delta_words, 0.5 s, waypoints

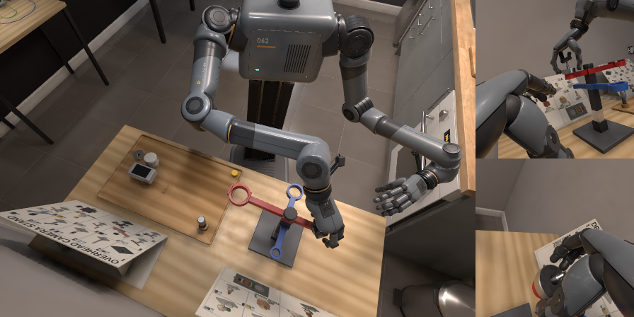R 239 691 191, 2 100 -2, 39 -3 -92, 59, tips 17 9 123, 27 85 125, 6 84 124, -13 40 63. L 473 767 310, -74 67 -9, 47 61 64, 96, tips 17 13 122, 29 -106 123, 6 -107 125, -18 -107 121. Base. Camera 976, 1 86 51, 100 -1 0

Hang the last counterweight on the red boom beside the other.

R left 11 up 31 away 2 ccw 2 tipleft 1 open 13t500493500i501506500m500507500r500500503 B500500500
